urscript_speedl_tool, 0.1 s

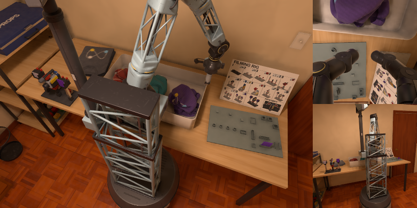R 317 899 883, 1 100 8, 29 -8 95, 22, tips 0 -23 175, 30 124 157, 0 22 178, -30 125 157. Base. Camera 1181, 0 79 61, 100 0 0

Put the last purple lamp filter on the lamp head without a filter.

speedl(in_tool([-0.361, -0.131, 0.006, -0.02, 0.00, -0.08]), a=5)
rq_move(218)
set_thumb([0.000, 0.000, 0.000])
set_index([0.000, 0.000, 0.000])
set_middle([0.000, 0.000, 0.000])
set_ring([0.000, 0.000, 0.000])
set_base([0.000, 0.000, 0.00])
